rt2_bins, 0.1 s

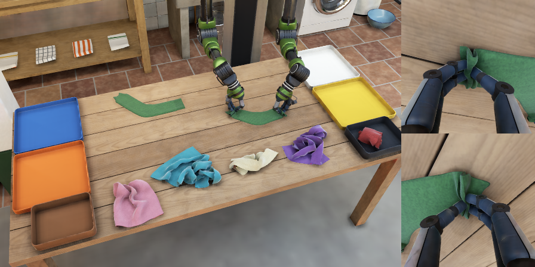R 488 -44 18, 0 0 -100, -43 -90 0, 0, tips 0 -11 146, 12 4 147, -12 6 147. L 487 198 19, 0 0 -100, 53 -85 0, 0, tips 0 9 146, 12 -8 147, -12 -8 147. Base. Camera 1912 -125 1393, -67 -5 -74, -6 100 0

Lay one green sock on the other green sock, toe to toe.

0 128 128 130 128 128 128 255 128 128 128 128 128 128 128 128 128 128 128 130 128 128 128 255 128 128 128 128 128 128 128 128 128 128 128 128
